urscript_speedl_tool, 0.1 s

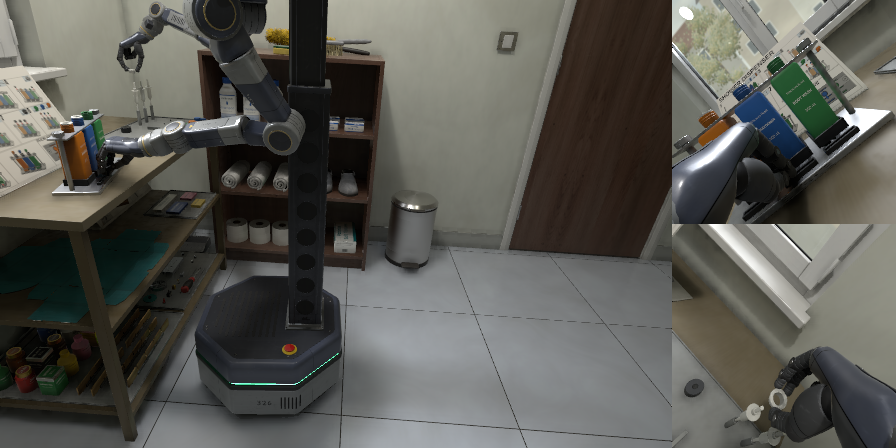R -784 211 1698, -9 100 -2, -98 -9 -20, 22, tips 15 28 124, 24 65 125, 7 64 125, -10 41 62, -22 39 56. L -618 409 1103, -58 82 0, 82 58 1, 0, tips 12 -48 121, 21 -48 125, 4 -53 127, -12 -47 121, -28 -49 110. Base. Camera 1199, 2 45 89, 100 -5 0

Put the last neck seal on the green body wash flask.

speedl(in_tool([0.000, 0.000, 0.000, 0.00, 0.00, 0.00]), a=5) # right
rq_move(206) # right
set_thumb([0.000, 0.000, 0.000]) # right
set_index([0.000, 0.000, 0.000]) # right
set_middle([0.000, 0.000, 0.000]) # right
set_ring([0.000, 0.000, 0.000]) # right
set_little([0.000, 0.000, 0.000]) # right
speedl(in_tool([0.000, 0.000, 0.000, 0.00, 0.00, 0.00]), a=5) # left
rq_move(255) # left
set_thumb([0.000, 0.000, 0.000]) # left
set_index([0.000, 0.000, 0.000]) # left
set_middle([0.000, 0.000, 0.000]) # left
set_ring([0.000, 0.000, 0.000]) # left
set_little([0.000, 0.000, 0.000]) # left
set_base([0.000, 0.000, 0.00])
